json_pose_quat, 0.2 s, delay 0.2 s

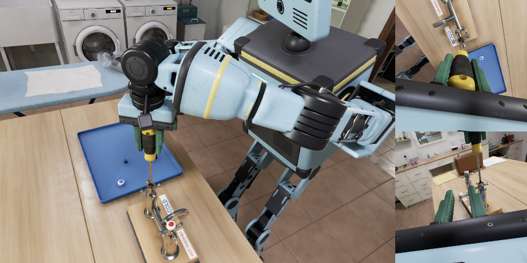R 447 -97 1090, 43 90 -8, 90 -43 0, 26. L 567 23 1156, 0 0 -100, 74 -67 0, 32. Base. Camera 755 427 1563, -49 -61 -63, -82 57 9
{"right": {"position": [0.447, -0.097, 1.090], "rotation": [0.362, -0.621, -0.394, -0.573], "gripper": 0.026}, "left": {"position": [0.567, 0.023, 1.156], "rotation": [0.001, 0.913, 0.407, 0.002], "gripper": 0.032}, "base": [0.000, 0.000, 0.000]}

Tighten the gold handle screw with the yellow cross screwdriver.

{"right": {"position": [0.448, -0.097, 1.090]}, "left": {"position": [0.569, 0.023, 1.152], "rotation": [0.000, 1.000, -0.030, 0.001], "gripper": 0.000}}
